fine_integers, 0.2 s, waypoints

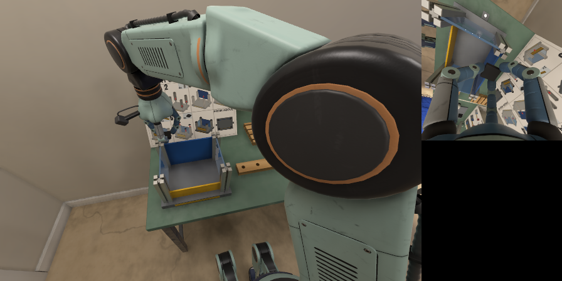R 435 261 213, 4 -4 -100, 100 -4 4, 31, tips 0 -23 146, 20 13 146, -20 12 146. Base. Head -12 48. Camera 61 194 574, 65 -14 -74, -21 -98 0
43486,26121,21326,22287,21353,-9,3080,0,-2284,14560,2044,1251,14584,-2027,1167,14609,0,0,0,-2080,8378

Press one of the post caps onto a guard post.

44689,28433,20426,22417,21288,98,1607,0,-1418,14240,664,689,13981,-627,624,14005,3,0,0,-2050,8376
